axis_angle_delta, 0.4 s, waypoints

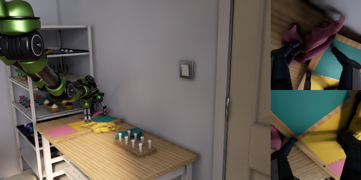R 568 273 811, 0 0 -100, -43 -90 0, 115, tips 0 -66 145, 12 68 145, -12 65 145. L 702 356 816, 7 2 -100, 37 -93 0, 85, tips 0 52 146, 12 -50 147, -12 -50 147. Base. Camera -204 -1303 1383, 59 78 -21, 80 -60 -3

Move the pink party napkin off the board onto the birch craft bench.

right position: -0.4 -0.7 -2.4; rotation: 0.43 0.11 0.90 0.4; gripper: 9.9; thumb: 0.0 0.3 0.2; index: 0.0 -0.6 0.2; middle: 0.0 -0.3 0.2
left position: 0.2 0.1 -0.6; rotation: -0.32 0.95 -0.01 0.1; gripper: 8.1; thumb: 0.0 -0.4 0.0; index: 0.0 0.4 0.0; middle: 0.0 0.3 0.0
base: 0.0 0.0 0.0
